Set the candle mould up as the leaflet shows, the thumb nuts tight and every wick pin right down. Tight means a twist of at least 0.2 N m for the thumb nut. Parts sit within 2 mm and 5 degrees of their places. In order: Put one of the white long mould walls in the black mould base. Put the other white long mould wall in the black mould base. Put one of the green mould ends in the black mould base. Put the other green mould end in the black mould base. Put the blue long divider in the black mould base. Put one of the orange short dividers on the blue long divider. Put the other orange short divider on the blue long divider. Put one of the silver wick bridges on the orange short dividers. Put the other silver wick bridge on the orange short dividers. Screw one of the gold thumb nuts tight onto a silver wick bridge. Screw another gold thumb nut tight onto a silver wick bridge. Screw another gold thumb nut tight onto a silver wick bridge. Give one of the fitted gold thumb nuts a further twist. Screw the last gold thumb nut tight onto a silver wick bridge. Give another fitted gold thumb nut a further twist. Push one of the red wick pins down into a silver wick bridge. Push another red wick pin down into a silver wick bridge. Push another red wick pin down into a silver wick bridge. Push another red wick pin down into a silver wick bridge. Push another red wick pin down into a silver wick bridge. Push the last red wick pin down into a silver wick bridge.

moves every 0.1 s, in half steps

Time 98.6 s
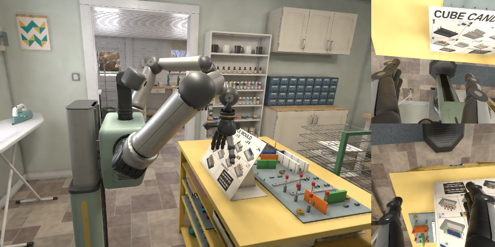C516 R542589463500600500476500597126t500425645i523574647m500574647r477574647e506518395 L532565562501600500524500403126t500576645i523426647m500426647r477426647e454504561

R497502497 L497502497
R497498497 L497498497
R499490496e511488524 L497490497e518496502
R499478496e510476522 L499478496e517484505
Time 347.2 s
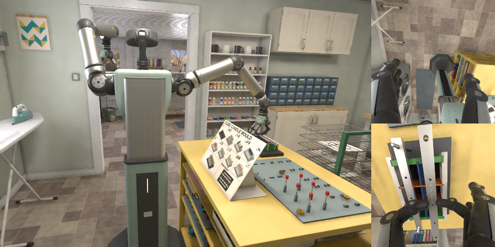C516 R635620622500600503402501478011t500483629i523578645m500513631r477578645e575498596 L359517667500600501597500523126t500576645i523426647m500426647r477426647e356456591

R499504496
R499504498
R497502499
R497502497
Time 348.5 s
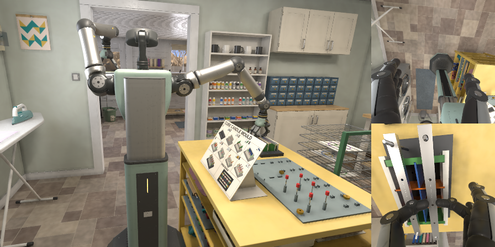C516 R635624622500600503403501478011t500483629i523578645m500512631r477578645e577501597 L359517667500600501597500523126t500576645i523426647m500426647r477426647e356456591

R499508498
hold
R499498498
R499498496
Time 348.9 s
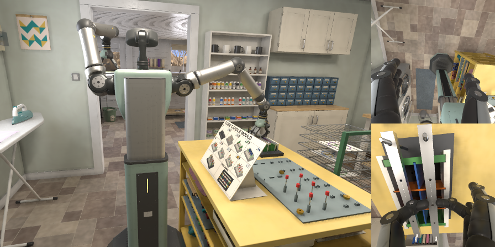C516 R635625622500600503403501478011t500483629i523578645m500512631r477578645e577502597 L359517667500600501597500523126t500576645i523426647m500426647r477426647e356456591

hold
R499498496
hold
R497498497
R497498499
R499498498
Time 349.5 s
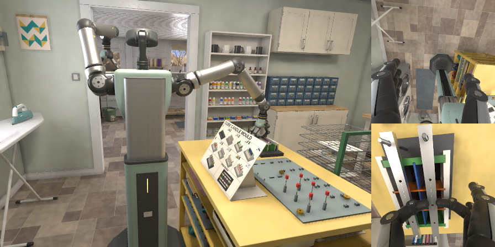C516 R635625622500600503403501478011t500483629i523578645m500512631r477578645e577502597 L359517667500600501597500523126t500576645i523426647m500426647r477426647e356456591

hold
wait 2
R497502499502500499500
R497508499
hold
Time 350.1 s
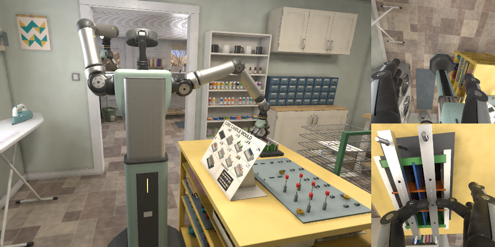C516 R635627622500600504402501478011t500483629i523578645m500512631r477578645e577503597 L359517667500600501597500523126t500576645i523426647m500426647r477426647e356456591

hold
hold
R499498496t500512491i500499500m500483490
hold
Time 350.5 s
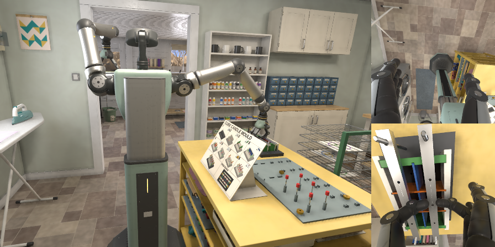C516 R635627622500600504402501478011t500483629i523578645m500513631r477578645e577503597 L359517667500600501597500523126t500576645i523426647m500426647r477426647e356456591

Rt500506496m500491496
Rt500500501i500501500m500499500
Rt500499500m500501500
Rt500499500
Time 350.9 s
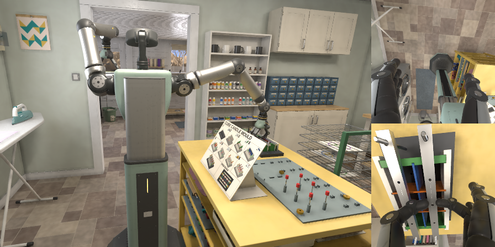C516 R635627622500600504402501478012t500483630i523578645m500513631r477578645e577503597 L359517667500600501597500523126t500576645i523426647m500426647r477426647e356456591

R499500498t500498500m500502500
Rt500497500i500508496m500504500r500508496
Rt500495500i500514492m500507500r500516491
Rt500497500i500514492
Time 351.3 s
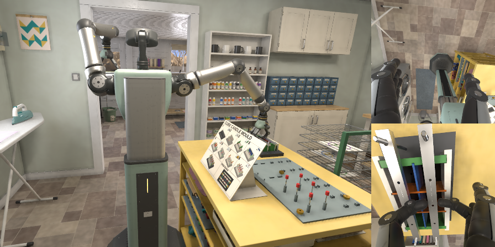C516 R635627622500600504402501478020t500480630i523587641m500517631r477587640e577503597 L359517667500600501597500523126t500576645i523426647m500426647r477426647e356456591

Ri500513491m500504500r500513492
Ri500511492r500510493
Ri500509493r500508494
Ri500506495r500506495
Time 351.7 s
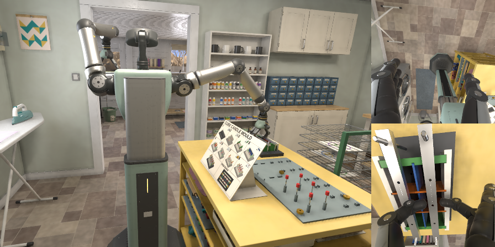C516 R635627622500600504402501478024t500479629i523600631m500520631r477599632e577503597 L359517667500600501597500523126t500576645i523426647m500426647r477426647e356456591

Ri500503497
Rr500503498
R497486499i500503497
R497464499t500500499
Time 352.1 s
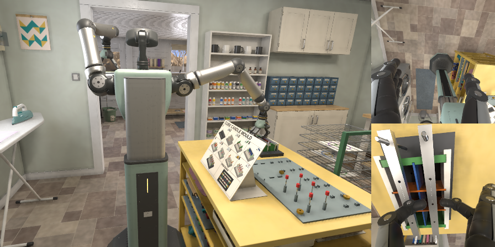C516 R635625622500600504403501478024t500479630i523600632m500520631r477603629e577503597 L359517667500600501597500523126t500576645i523426647m500426647r477426647e356456591

R499452496
R499456496
R499470496
R499486498
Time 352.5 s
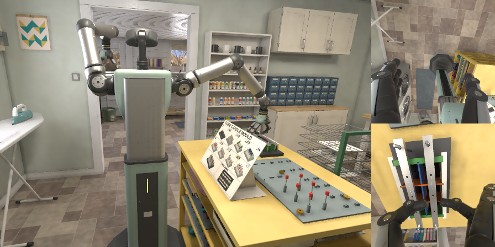C516 R635617622500600504402501478024t500479629i523601631m500520631r477603629e575497595 L358517667500600501597500523126t500576645i523426647m500426647r477426647e356456591

hold
hold
hold
hold
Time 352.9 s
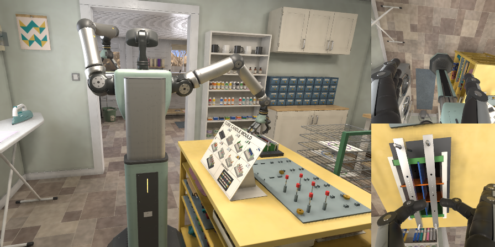C516 R635618622500600504403501478024t500479629i523601631m500520631r477603629e575497595 L359517667500600501597500523126t500576645i523426647m500426647r477426647e356456591

B499500500
B491500500
B476500500
B461500500
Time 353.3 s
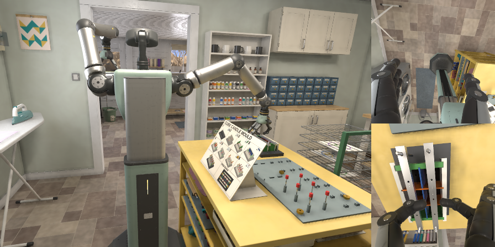C516 R636618617500600503403501478024t500479629i523601631m500520631r477603629e576497591 L360518662500600500597500523126t500576645i523426647m500426647r477426647e357456586

B452500499
B448500500
B450500501
B462500500
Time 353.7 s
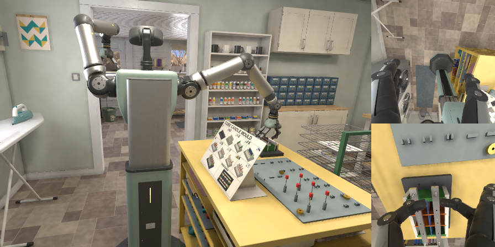C516 R643618594500600504402501478024t500479629i523601631m500520631r477603629e580495569 L367516639500600501597500523126t500576645i523426647m500426647r477426647e360456563

B477501499
hold
hold
hold
